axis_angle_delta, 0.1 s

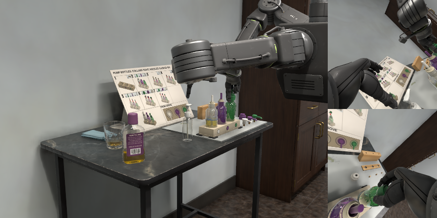R 443 -128 139, 0 -1 -100, 50 -86 1, 23, tips 14 19 105, 20 54 105, 5 55 106, -9 36 48, -18 35 44. L 476 136 220, 47 -43 -77, -57 51 -64, 80, tips 13 7 104, 18 -86 105, 3 -85 106, -11 -86 103, -24 -86 87. Base. Camera -310 1153 397, 65 -73 -20, -75 -66 -1

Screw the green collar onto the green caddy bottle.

right position: 0.0 0.0 0.8; rotation: -0.02 0.02 1.00 2.5; gripper: 1.9; thumb: 0.2 0.2 -0.1; index: 0.0 -0.1 0.0; middle: -0.1 0.0 -0.2; ring: 0.0 0.0 0.0; little: 0.0 0.0 0.0
left position: 0.0 0.0 0.0; rotation: -0.66 -0.74 -0.14 0.1; gripper: 8.0; thumb: 0.1 0.0 0.0; index: 0.0 0.0 0.0; middle: 0.0 0.0 0.0; ring: 0.0 0.0 0.0; little: 0.0 0.0 0.0
base: 0.0 0.0 0.0
